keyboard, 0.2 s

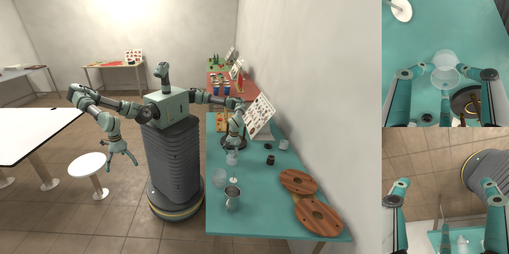R -398 648 757, 0 100 0, 68 0 73, 142, tips 0 -82 147, 71 41 147, -71 41 147. L 247 781 965, 1 100 0, -96 1 27, 49, tips 0 32 146, 28 -16 146, -29 -17 146. Base. Camera 867, -2 50 86, 100 4 0

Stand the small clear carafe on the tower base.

L> d6 r29 w5 x15
